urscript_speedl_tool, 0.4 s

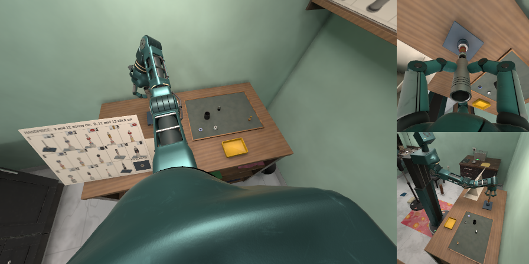R -250 497 514, 0 100 -1, 96 1 29, 22, tips 0 -21 137, 16 9 136, -16 9 136. Base. Camera 1494, 0 86 52, 100 0 0

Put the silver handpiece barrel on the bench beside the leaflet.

speedl(in_tool([-0.005, 0.013, -0.081, 0.00, 0.00, 0.08]), a=5)
rq_move(243)
set_thumb([0.000, 0.000, 0.000])
set_index([0.000, 0.000, 0.000])
set_middle([0.000, 0.000, 0.000])
set_base([0.000, 0.000, 0.000])
